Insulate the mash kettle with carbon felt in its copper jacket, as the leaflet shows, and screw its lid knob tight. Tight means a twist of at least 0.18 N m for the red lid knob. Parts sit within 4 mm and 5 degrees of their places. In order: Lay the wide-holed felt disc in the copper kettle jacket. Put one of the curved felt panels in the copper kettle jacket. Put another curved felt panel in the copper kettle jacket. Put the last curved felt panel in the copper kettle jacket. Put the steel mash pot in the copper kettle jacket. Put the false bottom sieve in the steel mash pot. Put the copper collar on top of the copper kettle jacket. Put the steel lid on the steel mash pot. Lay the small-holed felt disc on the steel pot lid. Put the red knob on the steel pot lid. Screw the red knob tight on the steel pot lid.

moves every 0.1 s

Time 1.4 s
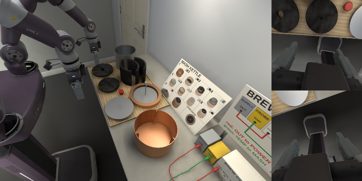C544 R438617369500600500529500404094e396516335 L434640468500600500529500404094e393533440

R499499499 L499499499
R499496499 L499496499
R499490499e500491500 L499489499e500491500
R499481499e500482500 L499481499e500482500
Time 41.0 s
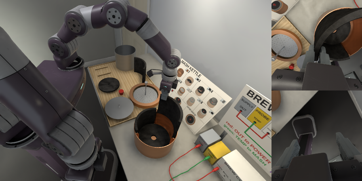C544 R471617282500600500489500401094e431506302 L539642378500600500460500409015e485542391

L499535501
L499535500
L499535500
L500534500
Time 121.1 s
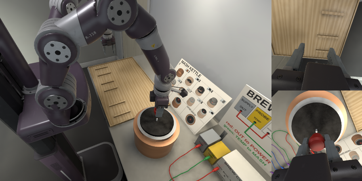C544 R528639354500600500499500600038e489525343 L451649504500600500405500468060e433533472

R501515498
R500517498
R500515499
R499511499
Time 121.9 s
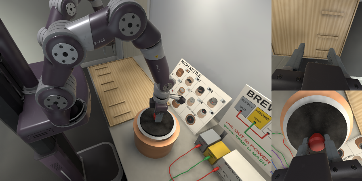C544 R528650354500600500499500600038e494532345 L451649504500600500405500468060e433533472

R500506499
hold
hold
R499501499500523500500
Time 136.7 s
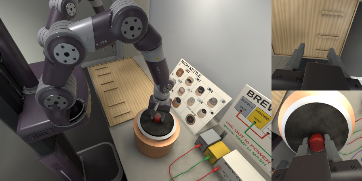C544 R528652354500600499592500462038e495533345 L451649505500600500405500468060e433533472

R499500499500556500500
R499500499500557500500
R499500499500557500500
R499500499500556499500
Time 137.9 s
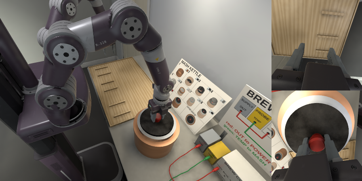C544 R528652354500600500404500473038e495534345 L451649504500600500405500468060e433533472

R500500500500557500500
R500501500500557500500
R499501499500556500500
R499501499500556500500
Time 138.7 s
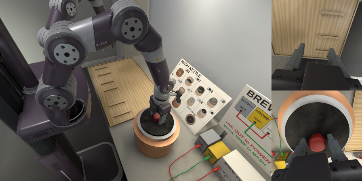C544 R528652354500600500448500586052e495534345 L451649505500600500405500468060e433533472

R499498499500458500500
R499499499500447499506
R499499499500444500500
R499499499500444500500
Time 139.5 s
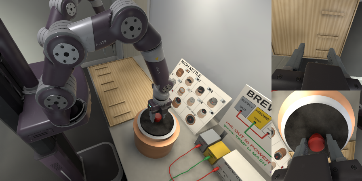C544 R528652354500600500408500462048e495533345 L451649505500600500405500468060e433533472

R500499499500443501500
R500499499500444501500
R499500499500444500500
R499499499500443500500
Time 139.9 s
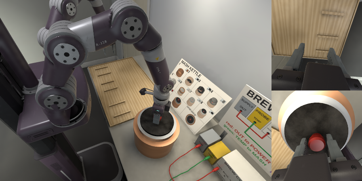C544 R528652354500600500475500403048e495533345 L451649505500600500405500468060e433533472

R499499499500443500500
R500499499500444500500
R500500499500444500500
R499500499500444500500
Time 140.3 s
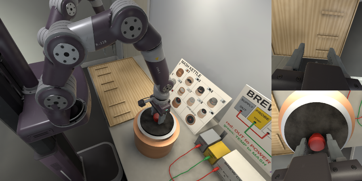C544 R528652354500600500555500416048e495533345 L451649505500600500405500468060e433533472

R499499498500444500500
R499499498500444500500
R499499499500443500500
R499500499500443500500
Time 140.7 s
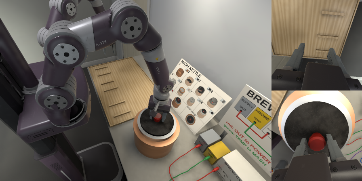C544 R528652354500600500599500483048e495533345 L451649505500600500405500468060e433533472

R499499499500443500500
R500499499500444500500
R500499499500444500500
R499500499500444500500
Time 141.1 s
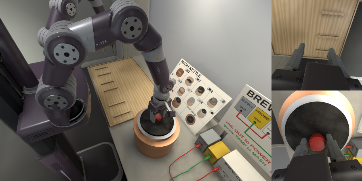C544 R528652354500600500579500561048e495533345 L451649505500600500405500468060e433533472

R499499499500443500500
R499499499500443500500
R500499499500447500500
R499500499501466500500
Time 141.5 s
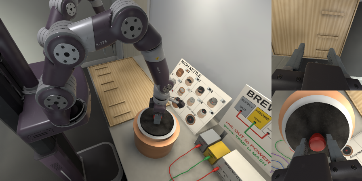C544 R528652354500600499510501599048e495533345 L451649505500600500405500468060e433533472

hold
hold
R500499499
R500499499500500500486
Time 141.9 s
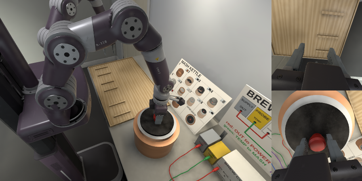C544 R528652354500600500499500600048e495533345 L451649504500600500405500468060e433533472

R499499499500502500500
R499499499500507500500
R499500498500524500493
R499500498500541499500
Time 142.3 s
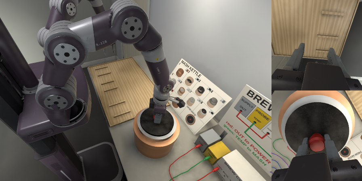C544 R528652354500600500523500597039e495533345 L451649505500600500405500468060e433533472

R499500499500552500500
R499501499500555500500
R499501499500557500500
R499501499500557500500
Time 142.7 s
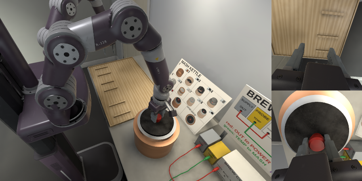C544 R528652354500600500586500551039e495533345 L451649505500600500405500468060e433533472

R499501499500556500500
R499501499500556500500
R499501499500557500500
R499500499500557500500
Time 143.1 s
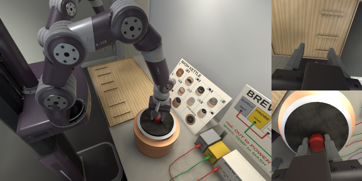C544 R528652354500600500598500481039e495534345 L451649505500600500405500468060e433533472

R499500499500556500500
R499500499500556500500
R499500499500557500500
R499500499500557500500
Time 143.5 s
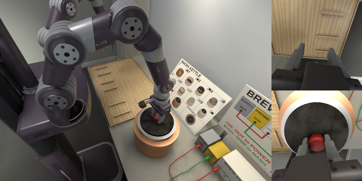C544 R528652354500600500544500410039e495534345 L451649504500600500405500468060e433533472

R499500499500556500500
R499501499500556500500
R499501499500556500500
R499501499500557500500
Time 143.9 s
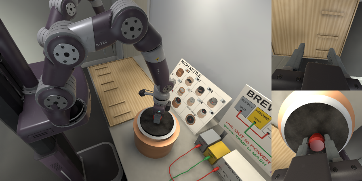C544 R528652354500600500464500407039e495534345 L451649504500600500405500468060e433533472

R499501499500557500500
R499501499500557500500
R499501499500556500500
R499501499500556500500
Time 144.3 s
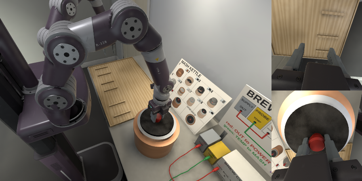C544 R528652354500600500407500463039e495534345 L451649504500600500405500468060e433533472

R500501499500557500500
R500501499500557500500
R499501499500557500500
R499501499500556500500
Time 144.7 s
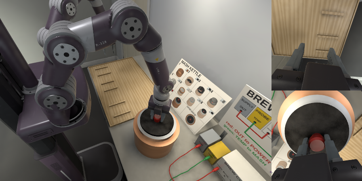C544 R528652354500600500410500544039e495534345 L451649505500600500405500468060e433533472

R500501499500556500500
R500501499500552500514
R500500499500532500510
R500499499500507500500
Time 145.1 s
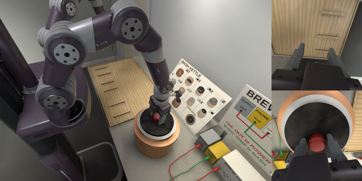C544 R528652354500600500449500586049e495534345 L451649505500600500405500468060e433533472

R499498499500481500500
R499499499500462500500
R499499499500451500500
R499499499500449500500
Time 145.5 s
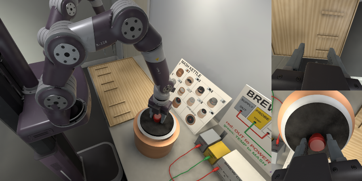C544 R528652354500600500411500546049e495534345 L451649505500600500405500468060e433533472

R499499499500448500500
R500500499500448500500
R500500499500448500500
R499499499500449500500
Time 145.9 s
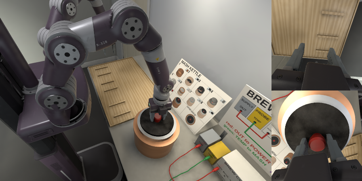C544 R528652354500600500404500473049e495534345 L451649505500600500405500468060e433533472

R499499499500449500500
R499499499500448500500
R499499499500448500500
R499499499500448500500
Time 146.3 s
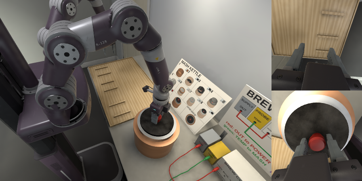C544 R528652354500600500449500414049e495534345 L451649505500600500405500468060e433533472

R500500499500448501500
R500500499500448501500
R499499499500448500500
R499499498500448500500
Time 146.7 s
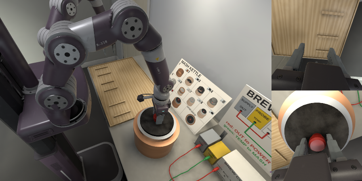C544 R528652354500600500523500403049e495534345 L451649505500600500405500468060e433533472

R499499499500448500500
R499499499500448500500
R499500499500448500500
R500500499500452500500
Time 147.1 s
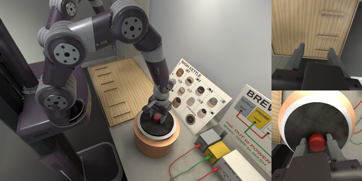C544 R528652354500600500583500444049e495534345 L451649505500600500405500468060e433533472

R500499499500470500500
R499499499500488500500
hold
hold
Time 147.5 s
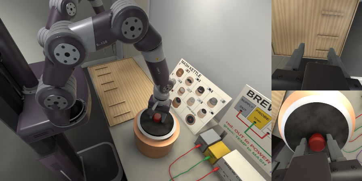C544 R528652354500600500592500461049e495534345 L451649505500600500405500468060e433533472

R499499499500502500460
R500499499500507500460
R500500499500524500460
R500501499500542500490
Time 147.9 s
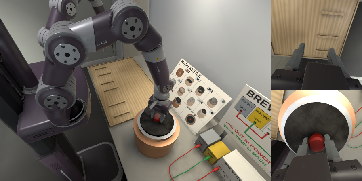C544 R528652354500600500580500440038e495534345 L451649504500600500405500468060e433533472

R499501499500552500490
R499502499500555500490
R499502498500556500500
R499503498500556500500
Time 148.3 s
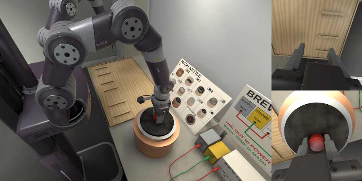C544 R528652354500600500514500401038e496534345 L451649505500600500405500468060e433533472

R499504499500557500500
R499504499500555500500
R499504499500545500500
R499505499500534500500
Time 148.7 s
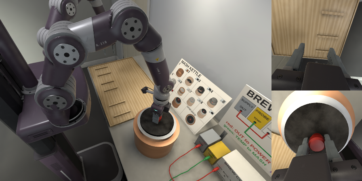C544 R528652354500600500446500416038e496534345 L451649504500600500405500468060e433533472

R499505499500529500500
R499505499500528500500
R499505499500527500500
R499505499500527500500
